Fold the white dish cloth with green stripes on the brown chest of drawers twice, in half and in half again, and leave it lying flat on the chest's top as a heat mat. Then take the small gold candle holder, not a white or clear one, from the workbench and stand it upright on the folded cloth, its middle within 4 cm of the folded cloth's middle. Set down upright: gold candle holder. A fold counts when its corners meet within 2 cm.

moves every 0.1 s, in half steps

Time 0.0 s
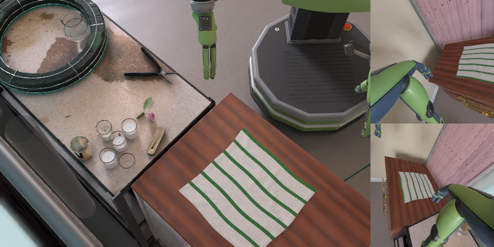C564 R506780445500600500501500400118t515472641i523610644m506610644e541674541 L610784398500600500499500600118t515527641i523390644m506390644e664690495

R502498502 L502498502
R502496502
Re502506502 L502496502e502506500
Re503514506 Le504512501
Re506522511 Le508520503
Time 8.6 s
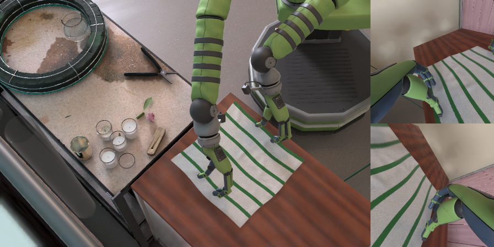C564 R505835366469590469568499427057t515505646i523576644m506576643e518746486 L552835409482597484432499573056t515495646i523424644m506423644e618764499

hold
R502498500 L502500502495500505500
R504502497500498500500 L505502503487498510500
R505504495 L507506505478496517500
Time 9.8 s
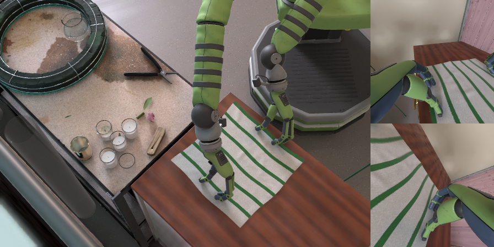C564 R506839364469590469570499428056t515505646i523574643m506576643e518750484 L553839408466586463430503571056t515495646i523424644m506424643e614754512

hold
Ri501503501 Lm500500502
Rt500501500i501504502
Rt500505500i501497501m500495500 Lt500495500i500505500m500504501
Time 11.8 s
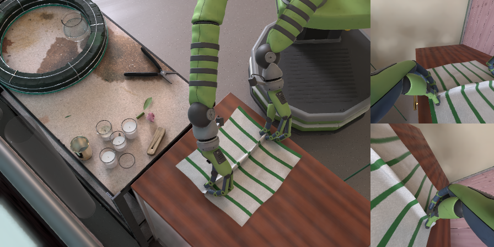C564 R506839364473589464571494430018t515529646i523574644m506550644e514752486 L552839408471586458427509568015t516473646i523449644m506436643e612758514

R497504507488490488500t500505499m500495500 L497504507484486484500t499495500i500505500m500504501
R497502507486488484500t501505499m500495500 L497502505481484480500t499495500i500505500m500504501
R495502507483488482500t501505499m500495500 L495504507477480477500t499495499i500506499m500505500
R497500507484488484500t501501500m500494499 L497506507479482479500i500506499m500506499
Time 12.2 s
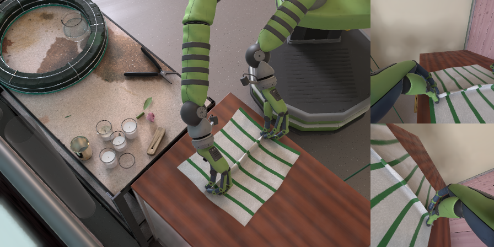C564 R506839364482588457574484435011t514534646i523574644m506547645e507759491 L552839408483584448424522561006t516468646i524453644m506441644e608767516

Rt501505500i499497500m500497498 L497506507484488484500t499495499i499506499m500506499
R499502504493496493500t502514499i499491498m500494496 Lt499501500i498502499m500505500
Rt503523497i499487497m499492495 L504504501m500504500
Rt503524496i499489497m499490494 Lm500504500
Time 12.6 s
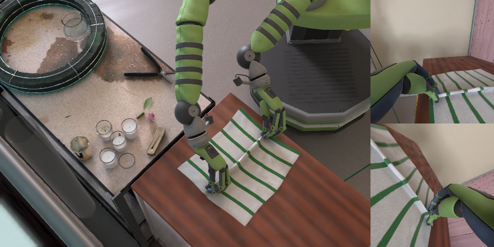C564 R506839365487587452575477438005t514537646i522565642m506548645e503763493 L552839409491580441422531555001t515467646i524453645m506448643e607774516

Rt502523496i499493498m499488494 Lm500505500
R504500501t502521496i500495499m500486494 Lm500505500
Rt501521496m500484494 Li500503499m500505500
Lm500505500
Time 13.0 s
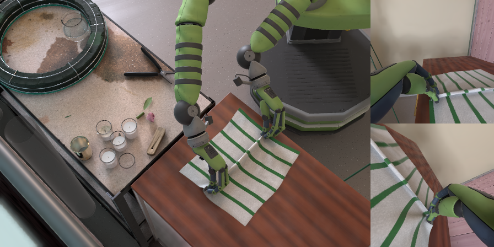C564 R505839365488587452575476438000t516542645i522559641m507549646e503764494 L552839409491580441422532555000t516468646i524453645m506453644e607774516

Ri499497499 Lm500506500
Lt499499500i499503499m500501499
Ri499496500 Lt500490499i498508496m499504497
Lt500481498i496513494m499506496
R502496502t500509499i500501500m499494495 Lt501475497i495516492m499508495
R502494502t499486502i501508501m499511498
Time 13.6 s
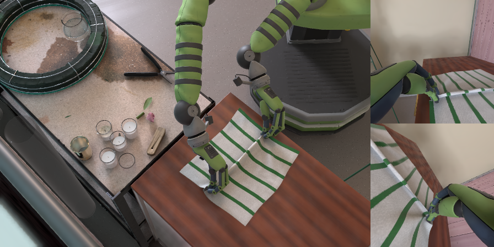C564 R506839365488587452575476438000t517542645i522559641m507550646e503764494 L552839409491580441423532555000t515467646i523454645m506454644e607774516

R502490502t498471501i501512502m499518497
R502488502t498468500i501511502m500517498 Lm500508496
R502486502506500499500t499470498m500514499
R502480500514500498500t501480498m500507500
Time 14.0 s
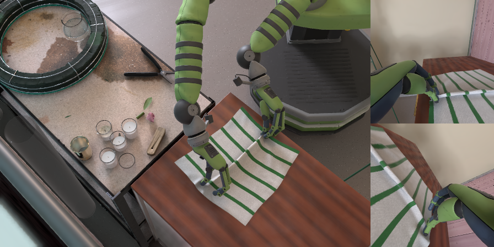C564 R506838365488587453575477438046t514510646i523571643m506570643e503762493 L552839409491580441422531555000t515467646i523454645m506454644e607774516

R502474498523502495500t501485498
R497472496531504494500
R499474496537506493500t500503500
R497482496541506492500t500508501
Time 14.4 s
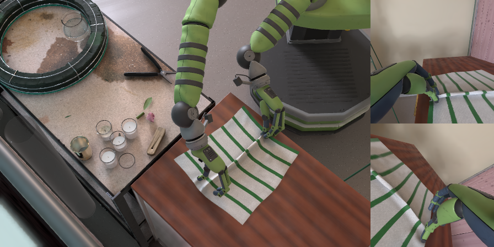C564 R506835365491594468573485434053t515503645i523572643m506572644e510759487 L552839409491580441422531555000t515467646i523454645m506454644e607774516

R499486496543506492500t500509501
R497490496543506492500
R499492496539506492500
R499494496534506495500
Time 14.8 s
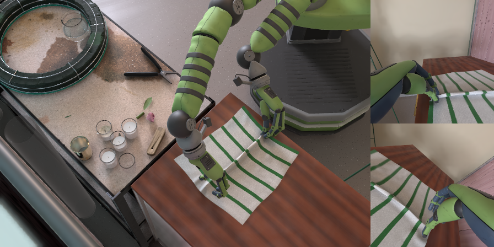C564 R505834365495599490571497429046t515510646i523572643m506572644e520765475 L552839409491580441422531555000t515467646i523454645m506454644e607774516

R502494500526504496500
hold
R505496505508502499500
hold
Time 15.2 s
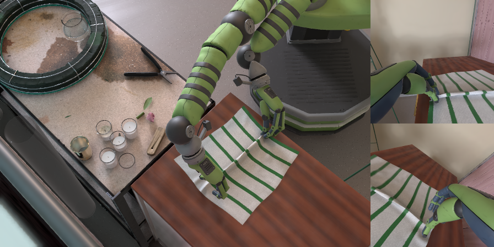C564 R505834365496600499570502428046t515510646i523572643m506572644e528776466 L552839409491580441422531555000t515467646i523454645m506454644e607774516

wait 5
R503498504
hold
hold
hold
R504498501497500505500t500495499i500505500m500505500
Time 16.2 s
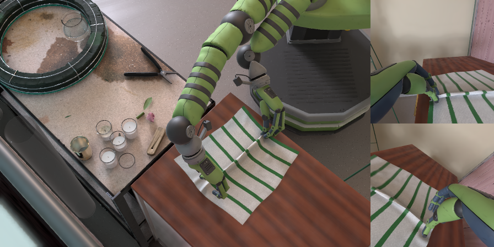C564 R505834365496600500569503428047t515510646i523572643m506572644e528776466 L552839409491580441422531555000t515467646i523454645m506454644e607774516

R506500499491500509500
R510502499486500514500
R512504496480500519500
R516506496478500519500
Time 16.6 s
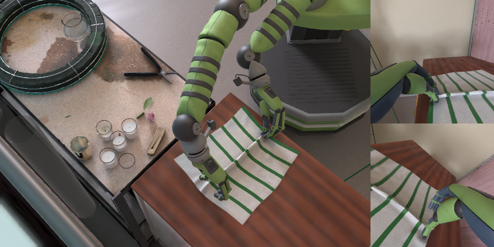C564 R506834364488599493569503428054t515507646i523577643m506576644e524766472 L552839409491580441422532555000t515467646i523454645m506454644e607774516

R514508496480500517500
R510516499486500512500
R508524499491500507500
R504526499
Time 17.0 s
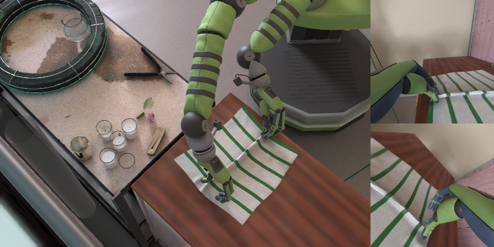C564 R507837363482597485569502428054t515507646i523577643m506576644e521759476 L552839409491580441422531555000t515467646i523454645m506454644e607774516

R502526502
R502518502
hold
Ri500501501
Rt500498500
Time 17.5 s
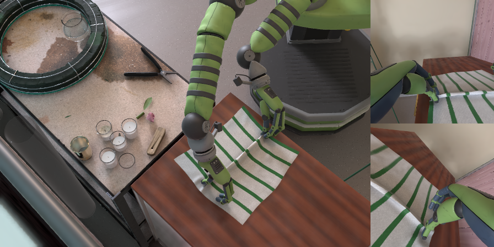C564 R507839363482597484569501428055t515506646i523575643m506576644e521760476 L552839409491580441422531555000t515467646i523454645m506454644e607774516

hold
Rt500498500i501502502
Rt500505500i501497501m500495500
R502510502t500505500i500496501
R504510499503500504500i500496500m500495500
R506510497t500505500i500495500m500495500
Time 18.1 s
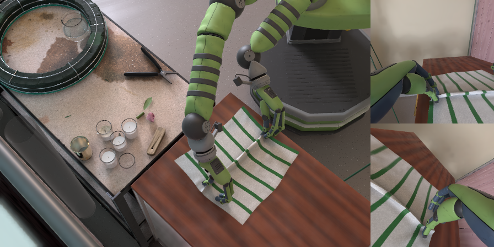C564 R508839362482597484569500428047t515510646i523573644m506572644e521760476 L552839409491580441422531555000t515467646i523454645m506454644e607774516

R506510497t500505500m500495500
R506510497t500505500i500496500m500495500
R506510497t500505500i500496501m500495500
R506510497t500505500m500495500
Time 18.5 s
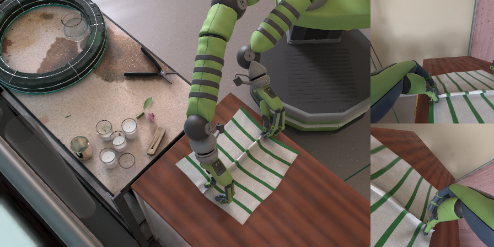C564 R509839361481597484569501428036t514516646i523568643m506565644e522760475 L552839409491580441422531555000t515467646i523454645m506454644e607774516

R506510497502500502500t501505500i500497501m500495500
R506510497t501505500i500496500m500495500
R506510497t501505500i500496500m500495500
R506510497502500502500t501505500m500495500
